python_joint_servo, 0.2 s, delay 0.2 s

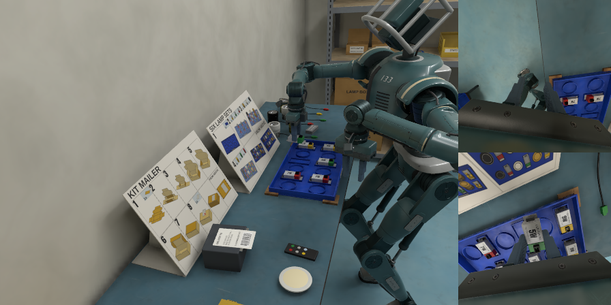R joints 81 36 -83 111 -96 94 -74, 410 -111 902, 0 -1 -100, -52 -85 1, 32. L joints 75 85 -62 132 -83 100 92, 310 335 973, 0 0 -100, 70 -71 0, 39. Torso joints 352. Base. Camera 649 1305 1605, 3 -88 -47, -100 1 -10
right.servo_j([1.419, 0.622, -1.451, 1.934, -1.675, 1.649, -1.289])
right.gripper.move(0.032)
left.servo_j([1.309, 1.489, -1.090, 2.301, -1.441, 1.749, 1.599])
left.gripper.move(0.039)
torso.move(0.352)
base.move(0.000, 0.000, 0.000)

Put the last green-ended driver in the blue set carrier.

right.servo_j([1.385, 0.484, -1.527, 1.873, -1.745, 1.579, -1.351])
right.gripper.move(0.026)
left.servo_j([1.313, 1.488, -1.087, 2.300, -1.435, 1.755, 1.599])
torso.move(0.350)
